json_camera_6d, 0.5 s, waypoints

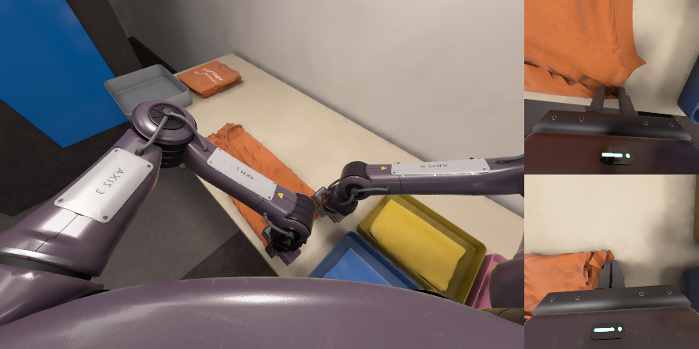R 223 122 692, 8 26 96, 63 73 -25, 2. L 47 242 609, -5 51 86, 64 68 -37, 24. Base. Head 0 55. Camera 654, 0 -57 -82
{"right": {"position": [0.223, 0.122, 0.692], "rotation": [0.772, -0.627, 0.105, 0.631, 0.733, -0.254], "gripper": 0.002}, "left": {"position": [0.047, 0.242, 0.609], "rotation": [0.767, -0.528, 0.365, 0.640, 0.676, -0.366], "gripper": 0.024}, "base": [0.000, 0.000, 0.000], "head": [0.000, 0.961]}

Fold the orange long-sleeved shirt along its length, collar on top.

{"right": {"position": [0.221, 0.121, 0.698], "rotation": [0.778, -0.619, 0.109, 0.624, 0.741, -0.248], "gripper": 0.000}, "left": {"position": [0.045, 0.241, 0.613], "rotation": [0.768, -0.527, 0.364, 0.638, 0.678, -0.366], "gripper": 0.012}, "base": [0.000, 0.000, 0.001], "head": [0.005, 0.961]}
